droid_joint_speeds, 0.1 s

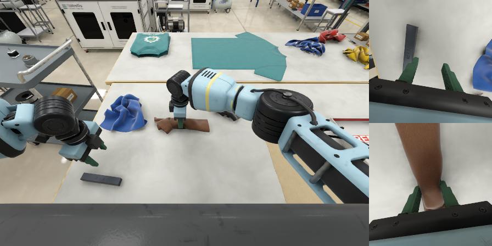R joints 99 -2 -95 51 83 -79 -35, 572 16 845, 0 0 -100, -100 2 0, 42. L joints 103 67 -97 126 79 -81 -36, 380 297 901, 0 0 -100, 99 -11 0, 52. Torso joints 453. Base. Head 0 52. Camera 162 0 1360, 62 0 -79, 0 -100 0

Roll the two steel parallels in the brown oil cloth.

[0.00, 0.00, 0.00, -0.02, 0.00, 0.00, -0.02, 0.70, 0.00, 0.00, 0.00, 0.00, 0.00, 0.00, 0.00, 0.53, 0.000, 0.000, 0.000, 0.00, 0.00, 0.00]
